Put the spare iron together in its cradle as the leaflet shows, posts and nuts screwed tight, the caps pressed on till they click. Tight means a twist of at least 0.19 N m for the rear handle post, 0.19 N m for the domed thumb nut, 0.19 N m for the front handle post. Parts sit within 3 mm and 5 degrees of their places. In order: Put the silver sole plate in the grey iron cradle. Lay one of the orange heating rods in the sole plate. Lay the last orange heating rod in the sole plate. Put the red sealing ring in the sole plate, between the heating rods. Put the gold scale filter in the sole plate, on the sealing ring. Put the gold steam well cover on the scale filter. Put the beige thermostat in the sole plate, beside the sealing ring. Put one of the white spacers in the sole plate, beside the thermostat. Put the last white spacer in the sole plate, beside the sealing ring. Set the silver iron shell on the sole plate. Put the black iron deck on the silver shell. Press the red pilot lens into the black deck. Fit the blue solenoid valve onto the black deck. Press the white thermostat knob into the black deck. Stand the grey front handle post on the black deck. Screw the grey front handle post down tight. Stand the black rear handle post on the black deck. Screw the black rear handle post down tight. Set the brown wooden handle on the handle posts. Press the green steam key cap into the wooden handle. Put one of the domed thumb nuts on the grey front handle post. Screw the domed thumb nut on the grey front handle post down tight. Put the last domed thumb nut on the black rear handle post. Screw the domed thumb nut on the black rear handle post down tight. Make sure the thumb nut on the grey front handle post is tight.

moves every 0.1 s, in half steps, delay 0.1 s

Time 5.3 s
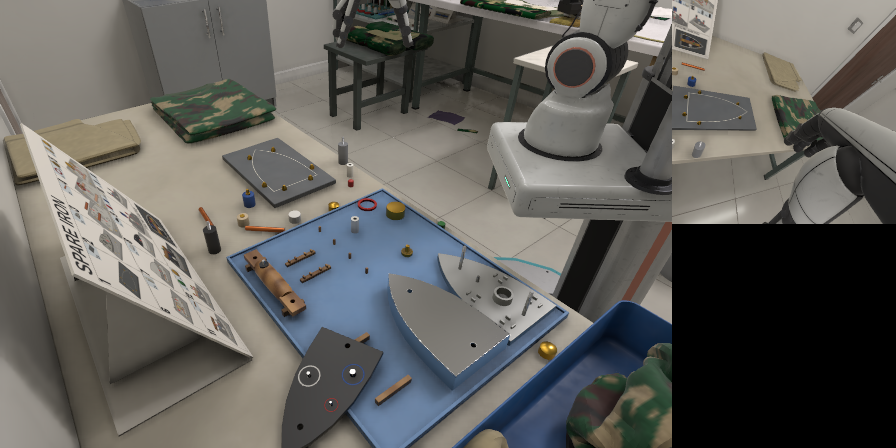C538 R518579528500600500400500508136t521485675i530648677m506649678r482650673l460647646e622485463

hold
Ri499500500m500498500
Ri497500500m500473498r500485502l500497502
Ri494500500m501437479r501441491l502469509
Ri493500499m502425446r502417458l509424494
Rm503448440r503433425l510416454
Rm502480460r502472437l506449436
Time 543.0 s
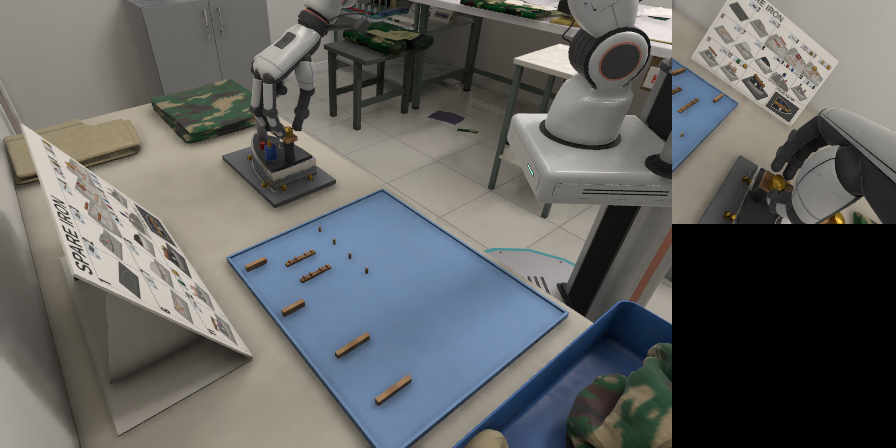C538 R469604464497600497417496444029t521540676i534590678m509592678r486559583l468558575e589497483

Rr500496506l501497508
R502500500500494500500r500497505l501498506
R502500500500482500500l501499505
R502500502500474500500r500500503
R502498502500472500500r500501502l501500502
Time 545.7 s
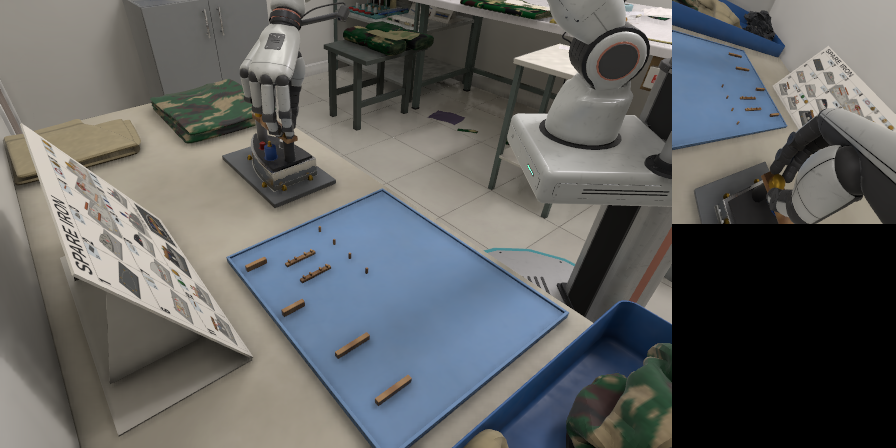C538 R469605465499600496472496404016t521546676i534583678m509583678r486557593l470556584e571511488

R502498502500518500500t502520494i498491497m499491496r500500496l501501496
R502498500500522500500r500500496l501501496
R502498500500524502500r500500496l501501497
R502498500500524502500t502522493i498490496m500490496r500501496l500501497
R502498500500522500500t503524492i497488496m500489495r500501496l500501497
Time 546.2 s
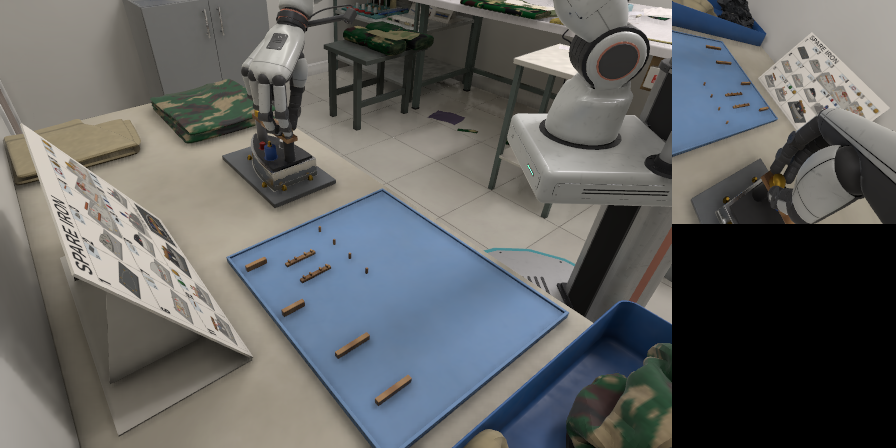C538 R469605465498600496453496412014t521547676i534583677m508582677r486557586l470557578e577506487

R502498500500522500500t503527490i497487495m500488494r499501496l500501497
R502498500502522502500r499501496l500501497
R502498500502522502500t503524492i498488496m499489496l500501497
R504498500500522502500t503527491i498487496m499488495r500502498l500501498
R504498500500522500500r500502498
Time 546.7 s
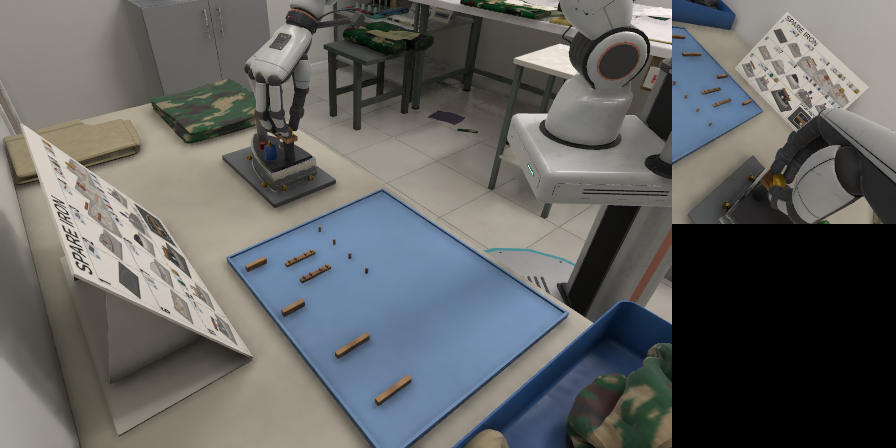C538 R469605465497600496435496424013t521548676i534583677m509581677r486559581l469559573e582502486

R502498498500522500500i497487495
R502498498500522500500r499502499
R502498498502522502500
R502498498502522502500
R502498500500522500500
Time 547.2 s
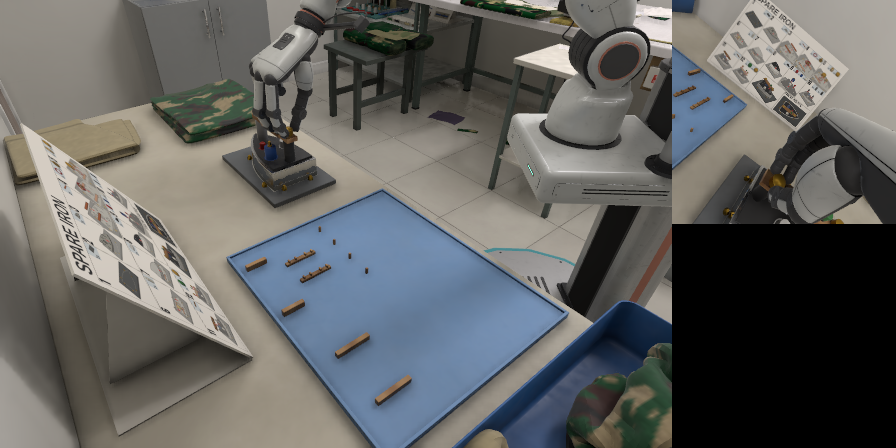C538 R469605465497600497420496440013t521548676i534583677m509581677r485561580l469559572e587498484

R502498500500512500500
Rt503524492i498488496m499490496
Rt503520493i498491496m499492496r500500499
Rt503523492i497489496m500490495
Rt504527490i497487495m500488494
R502498500500502500500
hold
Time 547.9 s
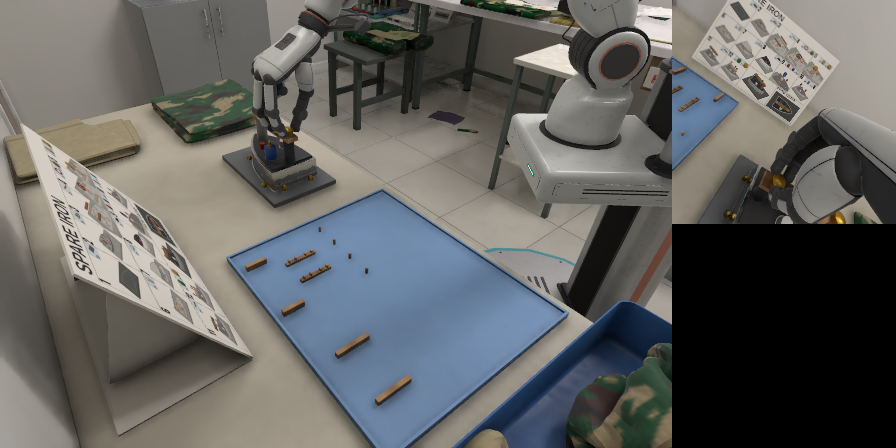C538 R469605465496600497417496444013t521548676i534583677m509582677r486561579l469559572e589497483

hold
Rt503521493i498490496m499491496
Rt501507498i499497499m500497499
Rt500499500i500501500m500501500
Rt500499500i500501500
Rt500499500i500502500m500502500
Rt500498500i500502500m500502500
Rt500496500i500505500m500507500r500499502l500499502
Rt501495500i500505500m500509500
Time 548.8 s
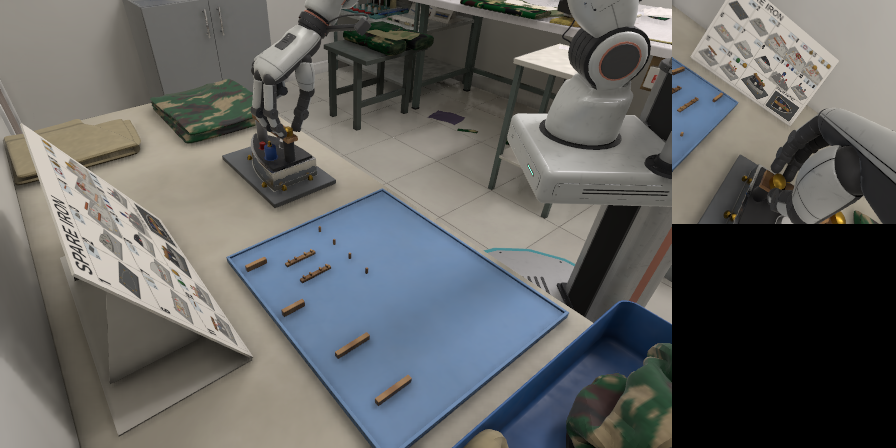C538 R469605465497600497417496445022t520543676i534587677m509586678r486561580l469559573e589497483

Rt501498500m500506500r500497508l501497507
Rm500502500r500498505l501499504
R502498500500496500500i500501500m500499500r500496506l501498507
R502498502500484500500r500498505l501499506
R500500502500472500500
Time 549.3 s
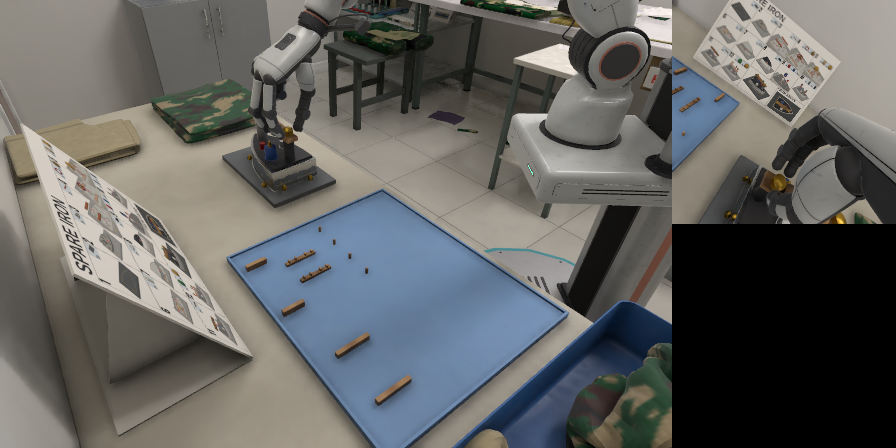C538 R469605465497600498420496440029t521541676i534591677m509592678r486556589l469556582e588498483

R500500502500464500500r500500503
R500498502500464500500r500501502
R502496504498464500500r500501502
R502498502498464500500l500500501
R500500502500464498500
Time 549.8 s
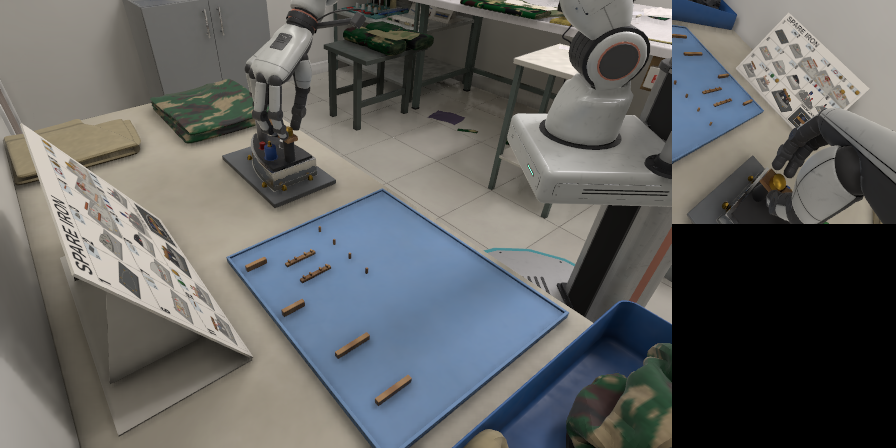C538 R469605465497600497445496417029t521541676i534591677m509591678r486557593l470556584e580504486

R500498502500464498500
R502498502498464498500
R502498502498468500500
R500500502500480500500
R502500502500494498500
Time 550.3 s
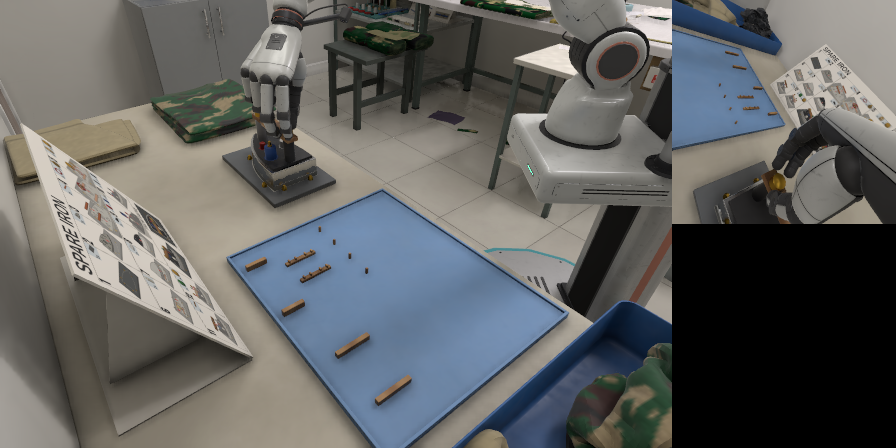C538 R469605465498600496472496404029t521541676i534591677m509591678r486557593l469556585e572511488

R502498500
hold
Rt500502500i500499500m500498500
Rt500504500i500497500m500496500
Rm500496500
R504498500t500503500i500497500m500496500
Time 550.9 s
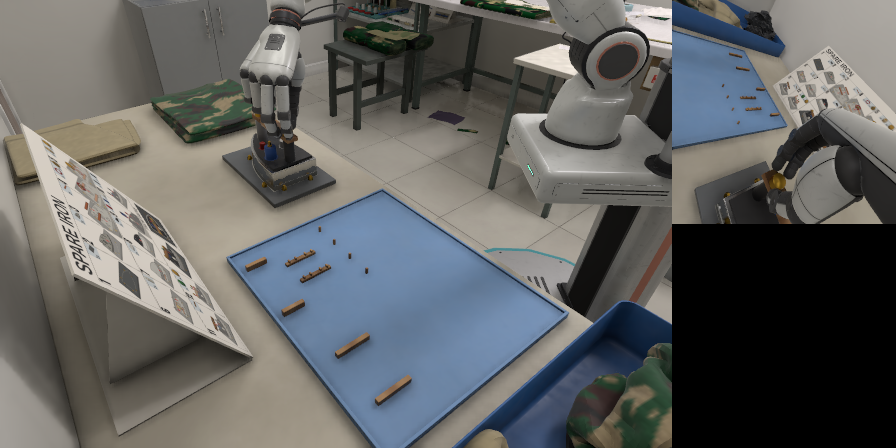C538 R469605465499600496472496404023t521545676i534589678m509588678r486557593l469556585e571511488

Rt500503500i500501500m500496500
R502498500t500500501m500496500
Rt500498500m500496500
Rt501504499i499498500m500499499l501500499
Rt501512497i499494499m500496498r500501496l501500496
R502498502500510500500t501514496m500495497r500500496
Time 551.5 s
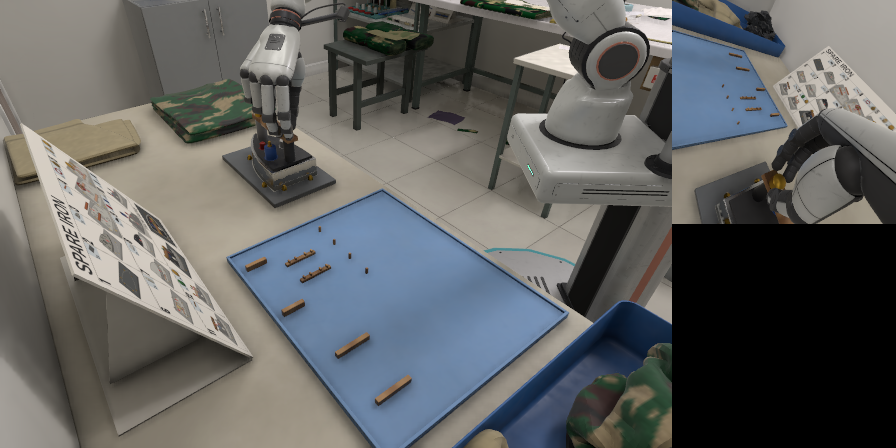C538 R469605465499600496472496404020t521545676i534589678m509584678r486557593l470556584e571511488

R504498500500520500500t501514496i499494498r500500496l501501496
R504498500500522500500t502515495i498492497m499493497r500500496l501501496
R502496500500522502500t503518495i498490497m499492497r500501496
R502496500500522502500t503520494i498489497m499490496r500501496l500501497
R502496498500522502500t503523492i498488496m500490495r500501496l500501497
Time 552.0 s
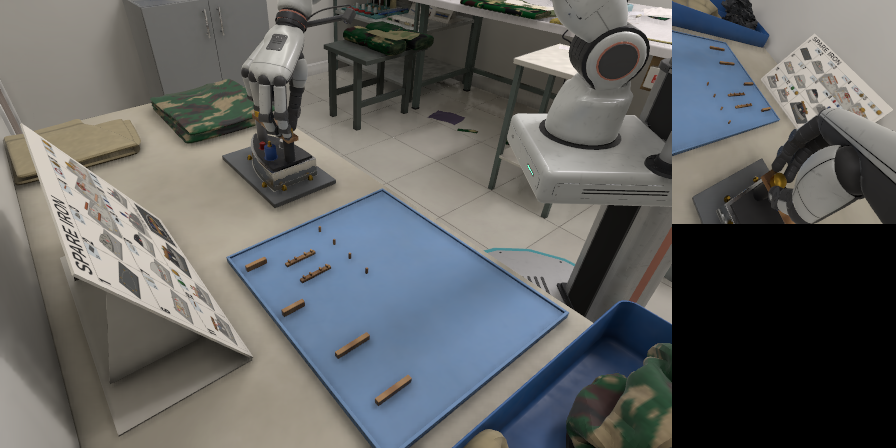C538 R469605465499600496455496411016t521548676i533588677m508583677r486557586l470557578e577506487

R502496498500522500500t503526491i498487496m500489495r500501496l500501497
R502496498500524500500r500501496l500501497
R502496498502522502500r499501497l500501497
R504496498502522502500i498489496r499502498l500501498
R502496498500522502500
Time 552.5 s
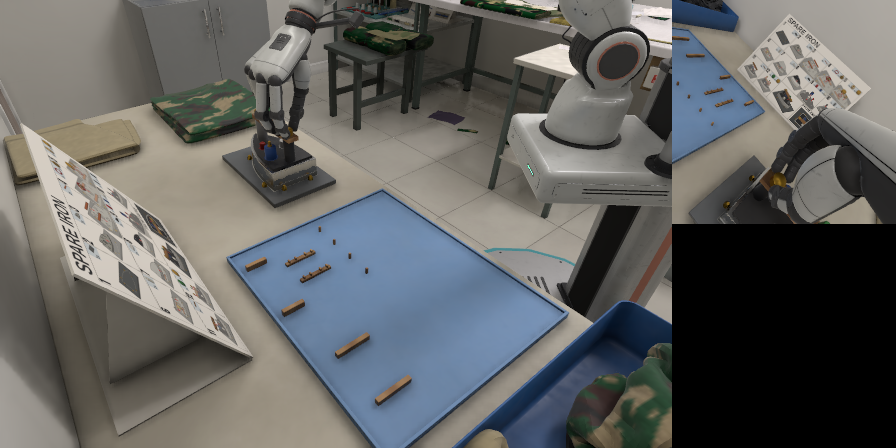C538 R469605465498600497437496422014t521549676i533586677m509583677r486559580l469559573e582502486

R502496498500522500500
R502496498500522500500
R502496498502522502500
R502496498502524502500
R502496498500522500500i499492497m499487494r500501499
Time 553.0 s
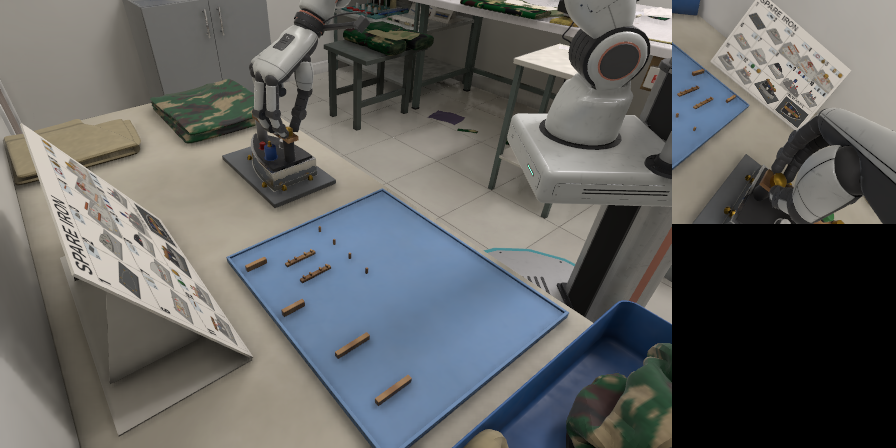C538 R469605465497600497422496438014t519549676i533584677m509584677r486560580l469559572e588498484

R500496500500514500500
R500496500
hold
Rt507525491
hold
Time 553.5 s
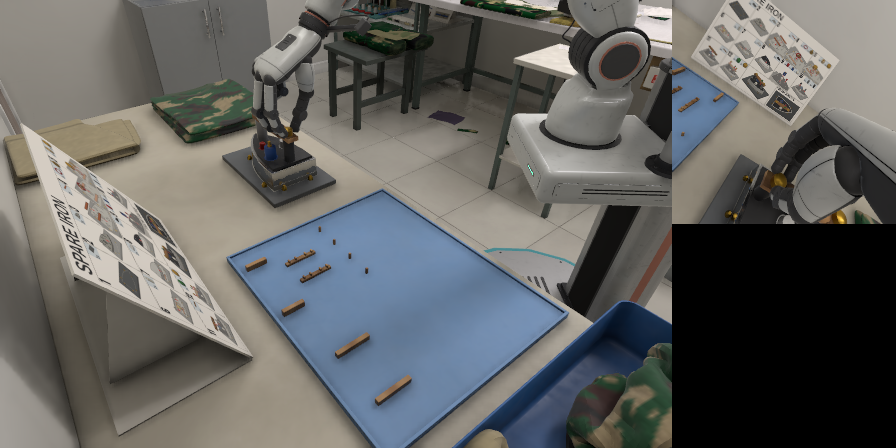C538 R469605465497600497417496444014t519549676i533584676m508584678r486561579l469559572e589497483

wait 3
Rt503513496i499496499m500493497
Rt499500500i500499500m500499500
Rt500499500i500501500m500501500
Rt500499500i500502500m500502500
Rt501499500i500502500m500503500
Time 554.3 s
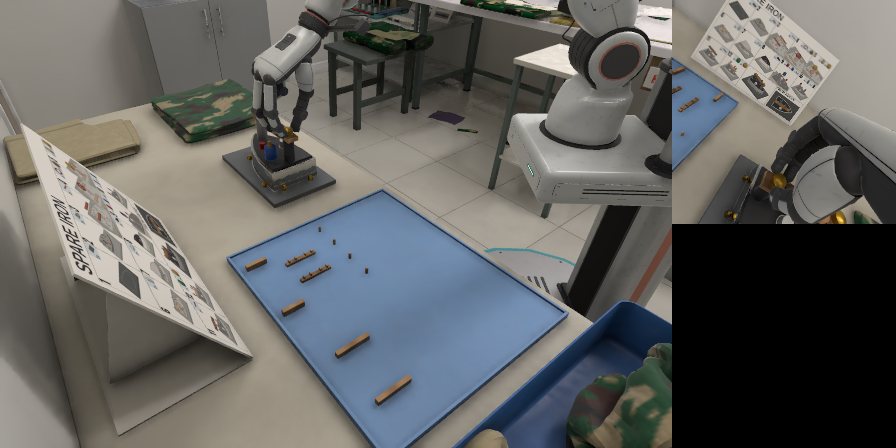C538 R469605465497600497417496444018t519546676i533585677m508585678r486561579l469559572e589497483

Rt500498500i500503500m500503500
Rt500498500m500503500
Ri500500499
Rt501498500i500500501m500503500r500497504l500499502
Rt502498500i500502501r500497509l501497508
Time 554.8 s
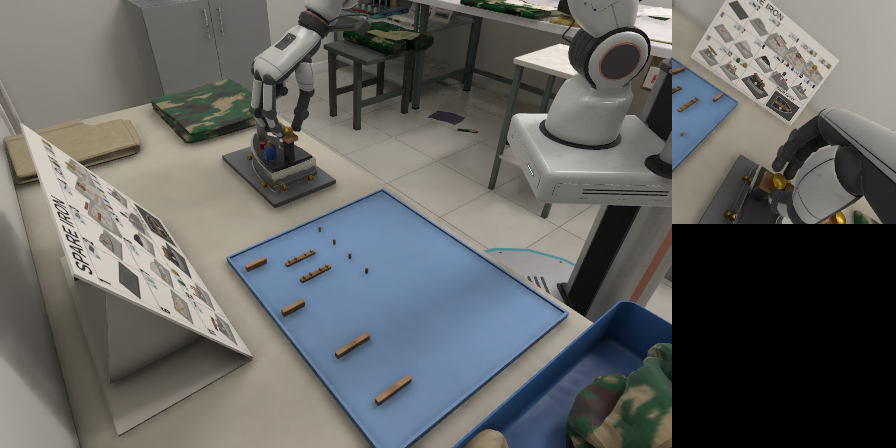C538 R469605465497600497417496445023t519544676i533588676m509589678r486560579l469559572e589497483

R502498500500492500500i500503501r500499507l501498505
R502498500500480500500r500499504l502497505
R502498502500474500500t501499500r500500503l501498504
R502498502500470500500
R500496504500470500500i500501500r500500503l500500503
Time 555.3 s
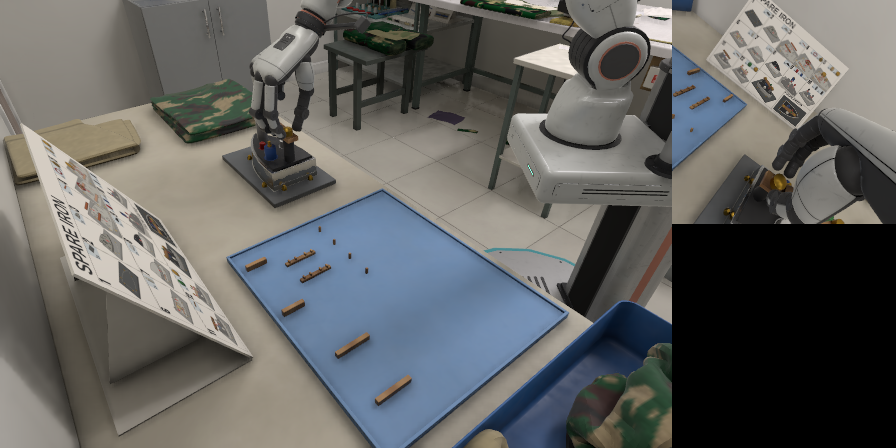C538 R469605464497600498426496432028t521542676i533591678m508591678r486557589l470555581e585500484

R500498504498470500500r500500503
R502498502498470500500r500500503l500501502
R502500502500470498500
R500498502500470498500
R500500502498470498500r500500501
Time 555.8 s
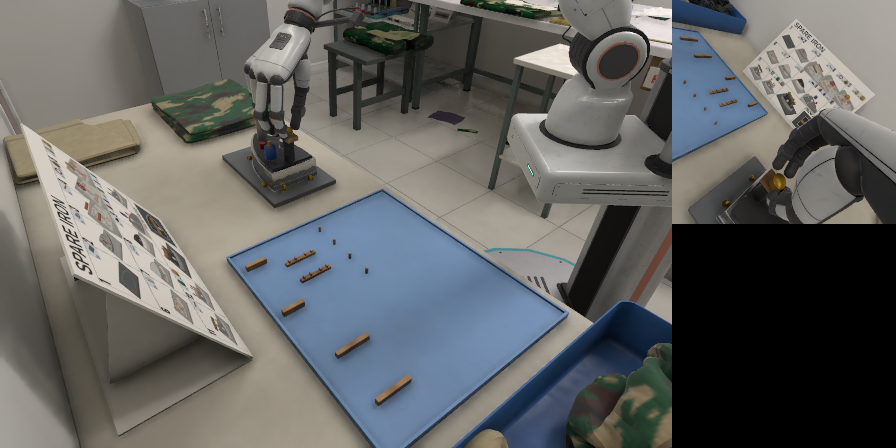C538 R469605465498600497449496414029t521541676i533592678m508591678r486557593l470555584e578505487

R502498502498470500500
R502500500500472500500
R502498500500478498500
hold
hold
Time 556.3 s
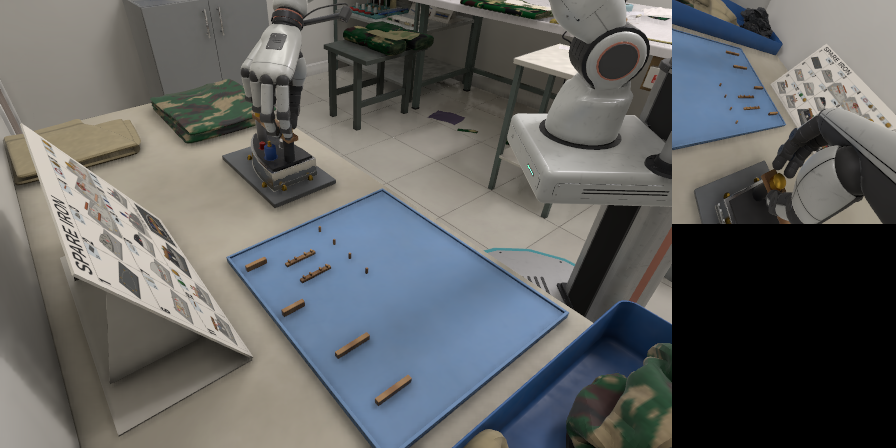C538 R469605465499600496472496404029t521541676i533592678m508591678r486557594l470556584e572511488

R502500500500500500500
hold
hold
R502496502t500504500i500496500m500495500
hold
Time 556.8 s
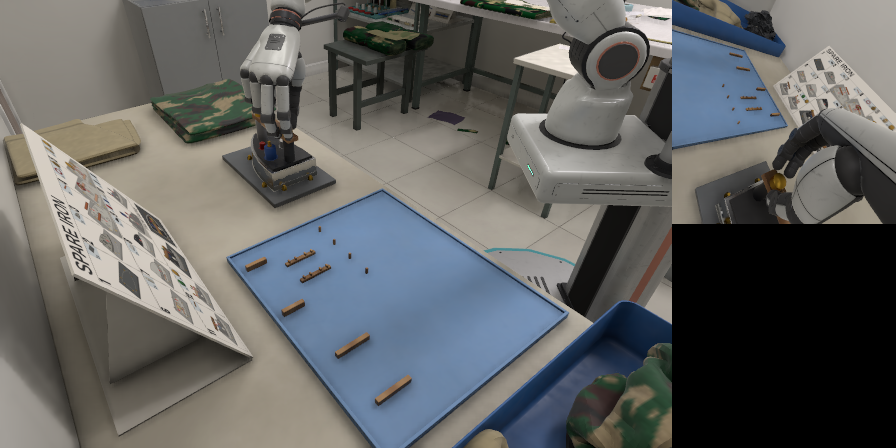C538 R469605465499600496472496404027t521542676i533591678m508590678r486557594l470556584e571511488

Ri500496500m500495500
Rt500503500i500496500m500495500
Ri500496500m500495500
Rt500503501i500496501m501500500
Rt500503499i500499499m500497498
Rt501515495i499494497m500492496r500500497l501500497
Rt502520493i498491496m499489495r500500496l501501496
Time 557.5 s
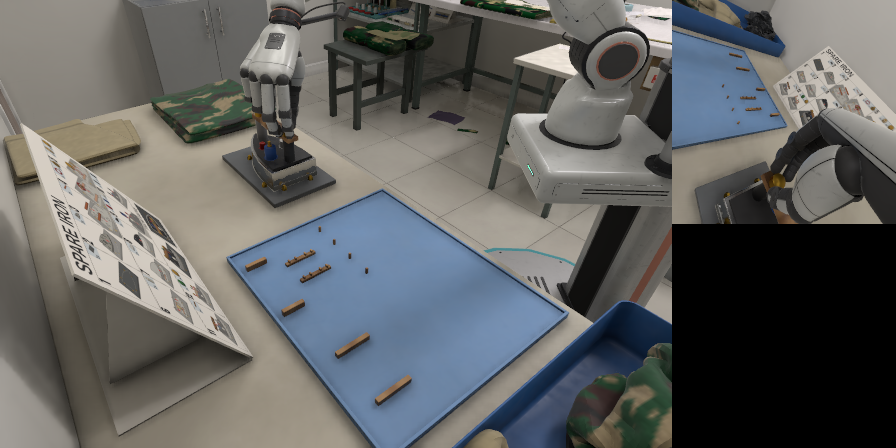C538 R469605465499600496472496404016t522547676i534585678m509584678r486557594l470556584e571511488

Rr500500496
Rt502518494r500500496l501501496
Rr500500496
Rr500501496l500501497
Rr500501496l500501497
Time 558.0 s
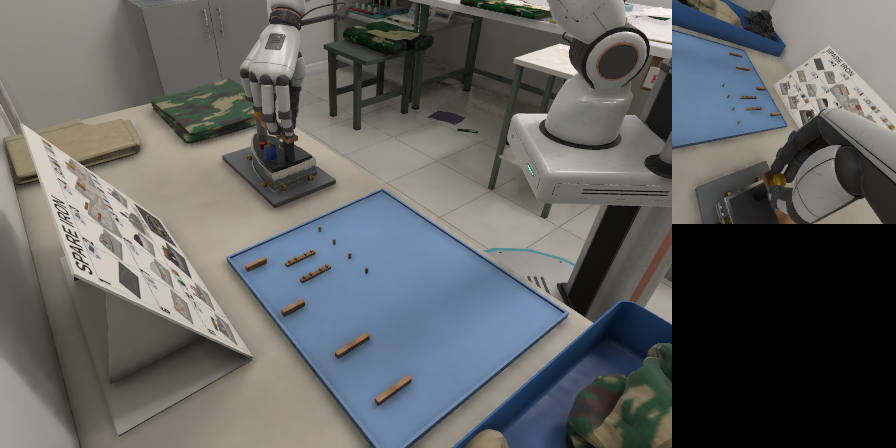C538 R469605465499600496472496404014t522548676i533584677m508583677r486557587l470557578e571511488

hold
Rm500491496r499501496l500501497
R502498500500506500500
R502498500500514500500
R502498500498520500500r500502498l500501498
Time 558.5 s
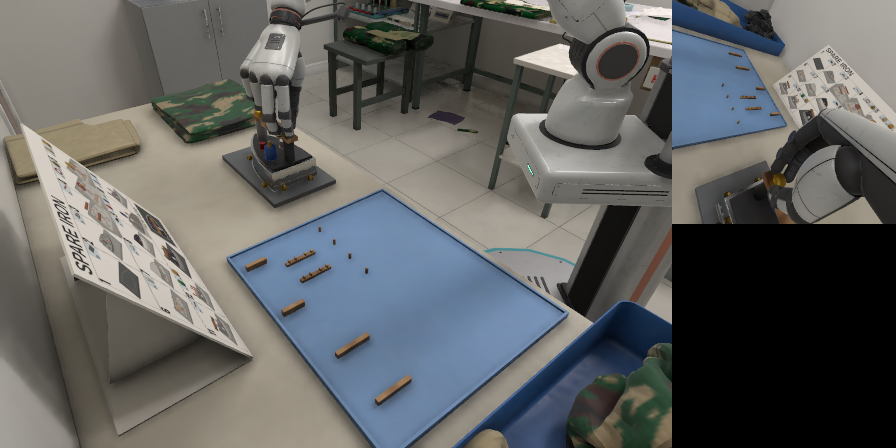C538 R469605465499600497469496405014t521548676i533584677m509584677r486559581l469559574e573510488

R502498500498522502500
R502496500500524502500
R502496500500524500500
R502496500500522500500t502521493i499491497m499489496r499501499
R502496500500522502500t503523492i498490497m499488495
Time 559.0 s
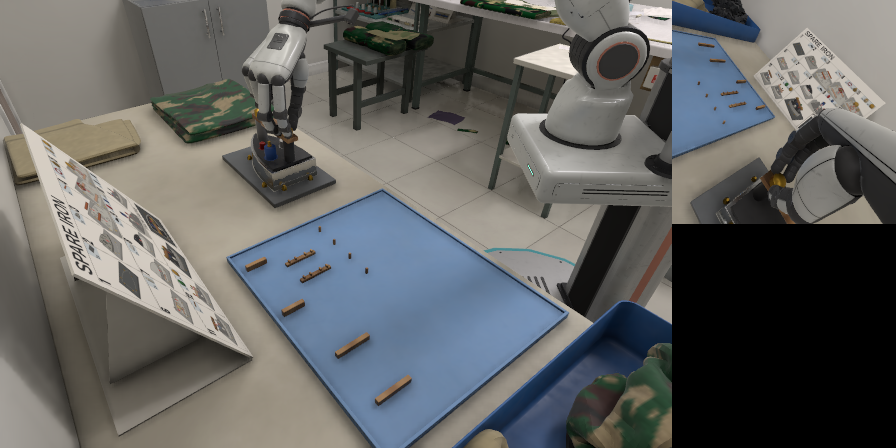C538 R469605465499600496449496414014t521548676i533584677m509583677r486560580l469560572e578505487

R502496500500522502500t503522493
R502496500500522502500t503523492
R502496500502522502500t503526491i498488496m500488495
R502498500502522500500t502520493i499492497m500491496
R502498500500524500500i499491497m500490496
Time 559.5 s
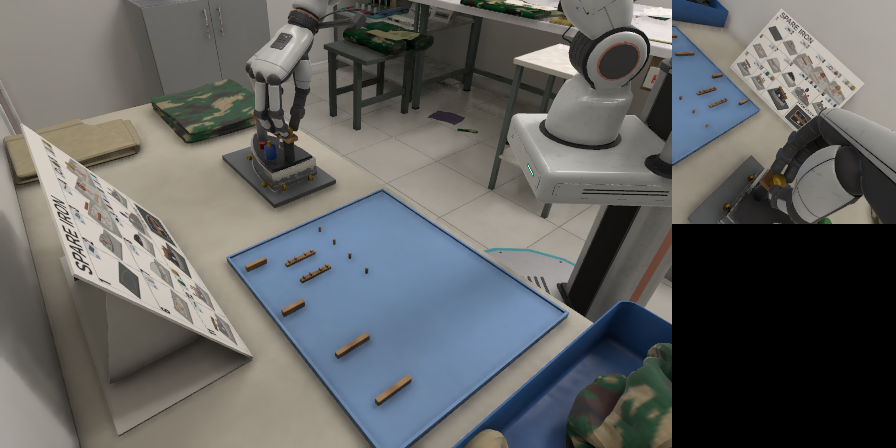C538 R469605465498600497432496427013t521549676i533584677m509583678r485561579l469560572e584501485

R502498500500522502500t502519494i498492497m500491496
R502498500500522502500t502518494i498493497
R502498500500522500500
R502498500502518500500t503518494i499493498
hold
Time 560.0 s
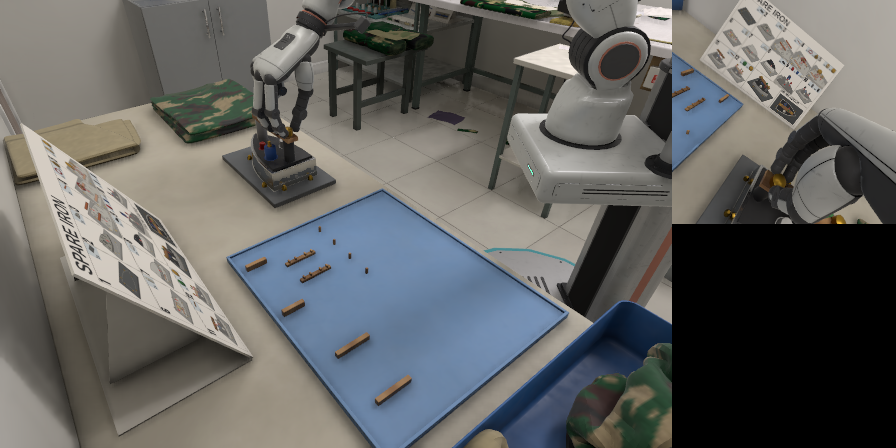C538 R469605465497600497418496443014t520548676i533583677m509583678r485561579l469560572e588498483

Rt505521493i498492497m499489495
Rt505524492i498491497m499488495
Rt506527490i498489496m499486494
Rm499487494
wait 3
Rt503513496i498495498m500493497
Rt500499500i500499500m500499500
Ri500501500m500501500
Rt500499500i500502500m500502500
Rt500499500i500502500m500502500
Rt500498500i500503500m500503500
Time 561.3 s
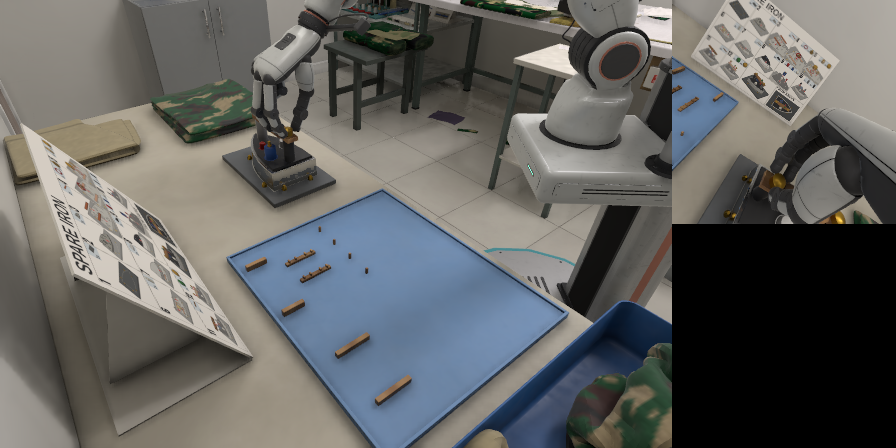C538 R469605465497600498417496444018t520546676i535586677m508585678r485561579l469560572e589497483

Rt501495500i500505500m500507500r500498505l501498505
Rm500506500l500498504
Rr501496506l501497508
Rt501500501i499501501r500498507l500499505
R502498500500494500500i499501501r500499506l500501504
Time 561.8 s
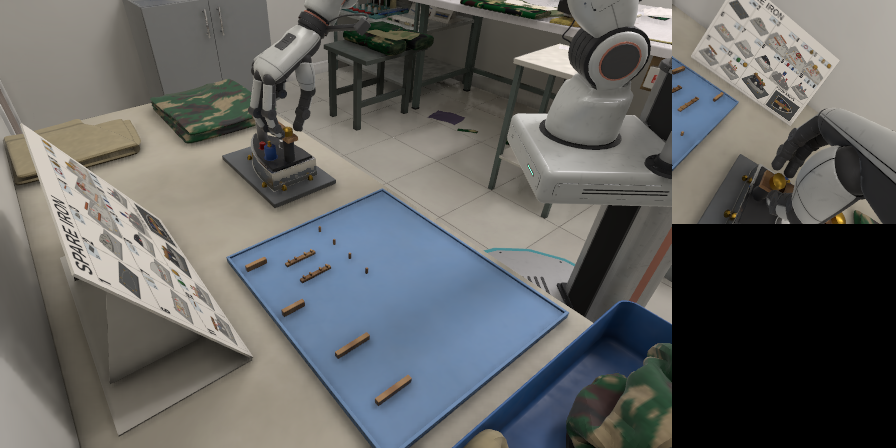C538 R469605465497600498417496444029t521541676i534591678m508592678r486557587l469556580e589497483

R502498502500482500500r500501505l501500502
R502498502500472500500r500500503l501500502
R502498502498470500500r500500503
R500498504498470500500l500499502
R500498504500470500500
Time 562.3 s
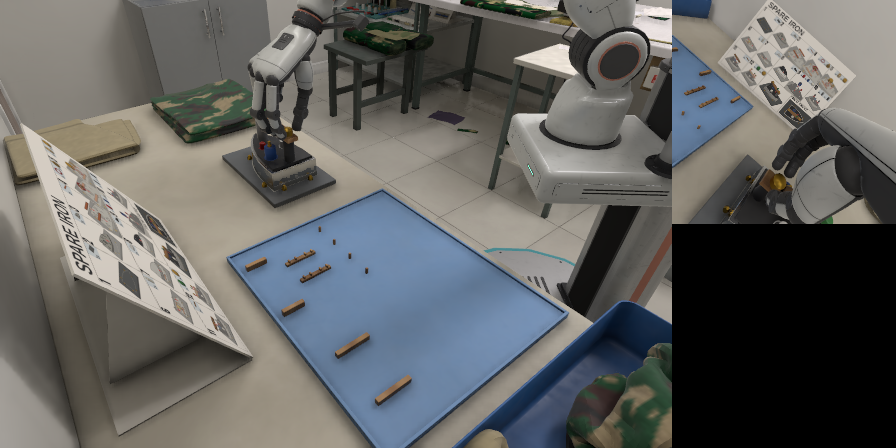C538 R469605465497600497433496426029t521542677i534591678m508592678r486557594l469557583e584501485

R502498502500470500500
R502498502498470500500
R500500502498470498500l501500501
R500500502500470498500
R502498502500470498500
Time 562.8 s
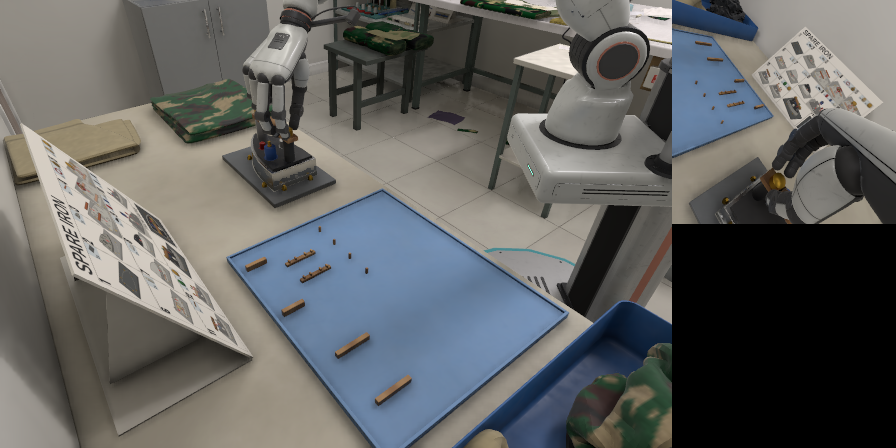C538 R469605465498600497457496410029t521542677i534591678m508592678r486557594l470556585e576507487

R502498500500470500500
R500500500500478500500
R500500500498490498500
hold
hold
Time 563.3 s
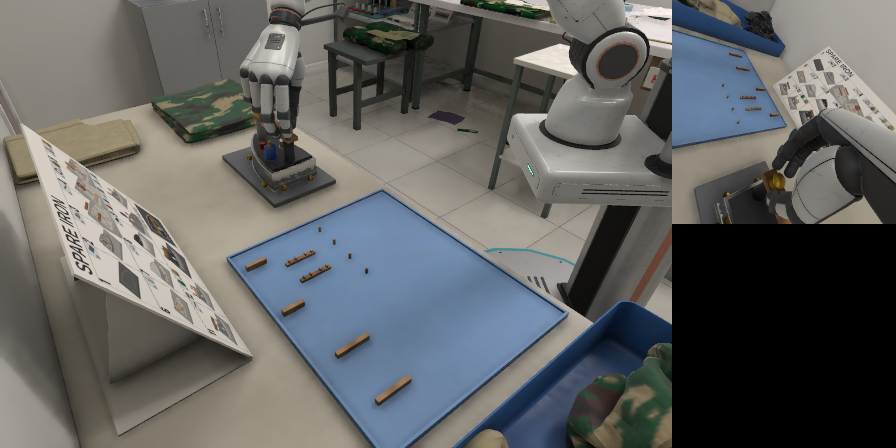C538 R469605465499600496472495404029t521542677i534591678m508592678r486557594l470556585e571511488

hold
R504498500t500506500i500494500m501495500
hold
Rt500505500i500494500m500495500
R504498502502500500500t500500499i500499499m500495500
Rm500495500
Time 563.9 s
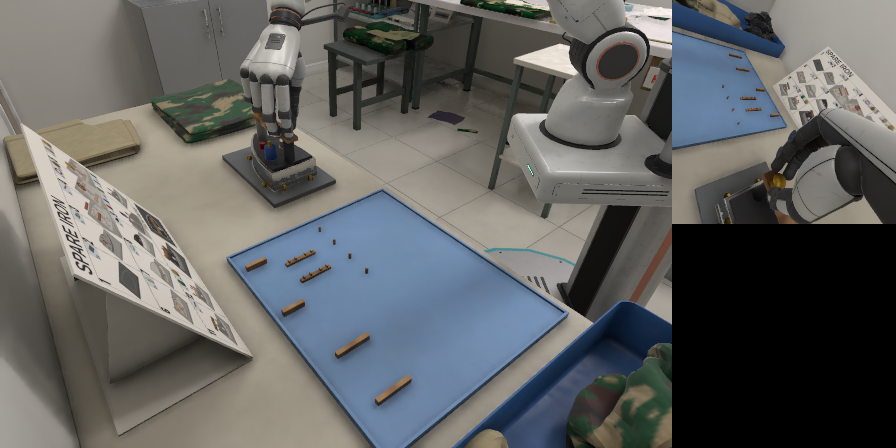C538 R469605465499600496472496404020t522546677i534588679m509586678r486557594l470556585e571511488

Rt500501500i499496499m500500499
R502498502t501512497i499490498m499496497r500500498l500500498
R502498502500502500500t502523493i498486496m499490495r500500496l500500496
R502498500500510500500r500500496l501500496
R502498500500518500500r500500496l501501496
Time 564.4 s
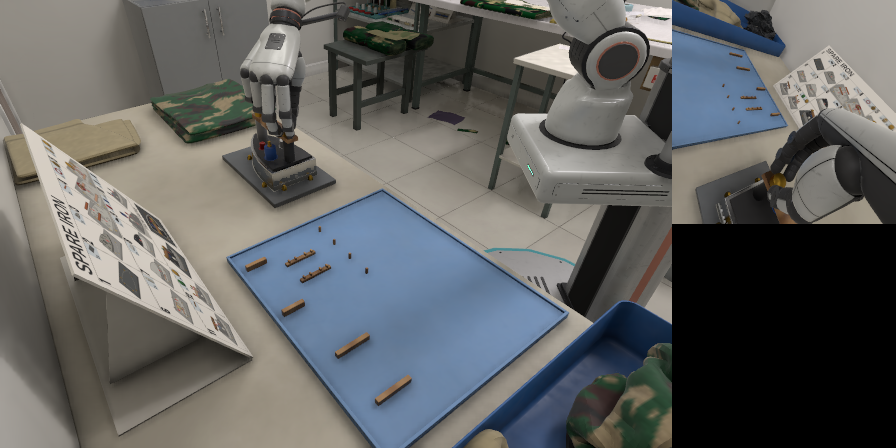C538 R469605465499600496471496405014t522549676i534584678m509585677r486557591l470556582e572510488

R502498500500522502500t503521493r500500496l501501496
R502498500500524502500t503520494r500501496
R502498500500524500500r500501496l500501497
R502498500500522500500t504519494r500501496l500501497
R502496500500522502500
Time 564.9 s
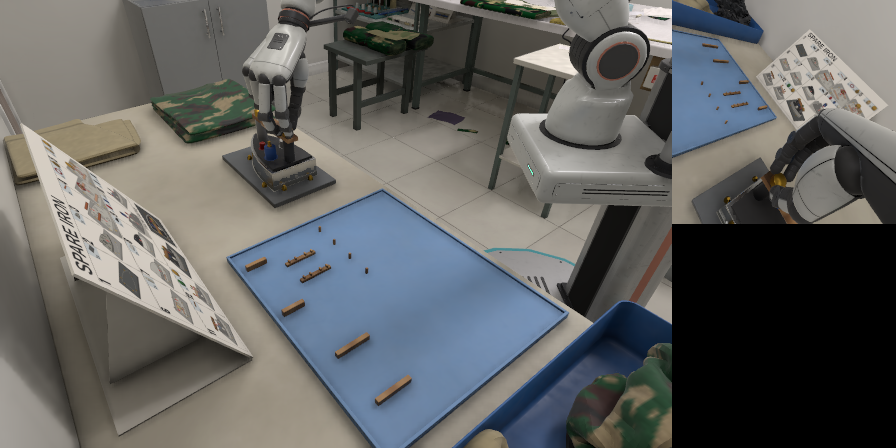C538 R469605465499600496451496413013t519549676i534583677m509585677r486557585l470558576e578505487

R502498500500522502500t505519494r500501496l500501497
R502498500500522502500
R502498500500522502500
R500498500500524500500r499502499l500501499
R500496500502524500500t506519494
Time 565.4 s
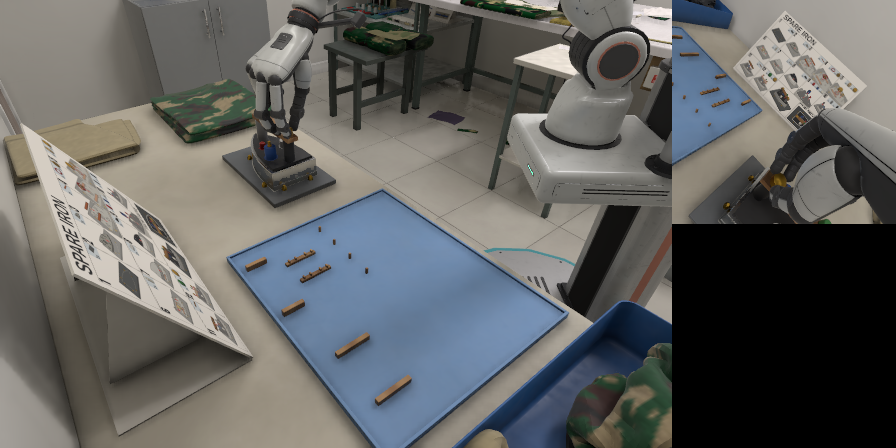C538 R469605465498600496434496425013t520549676i534583677m509585677r486558580l469559573e583501485

R502498500502522502500t506521493m500490496r499502499
R502498502500522502500t506519494
R502498502500516500500t506521493r500501499
R502498502500510500500t506524492i497489497m499488495
R502498502500508502500t507526490i497488496m499487494
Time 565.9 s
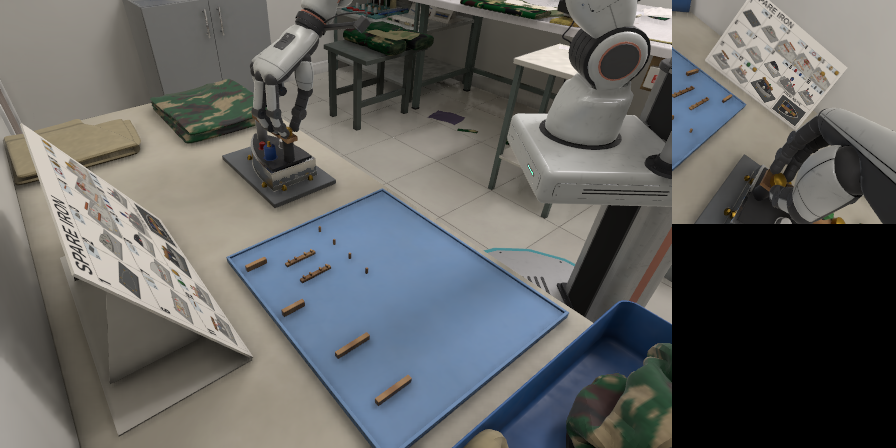C538 R469605465497600497421496438013t520549676i534583677m509585677r486561579l469560572e587498484

R502498502502508502500t507528490i497487495m499486494
R500498502502508500500
R500498502500508500500t508527490
hold
hold
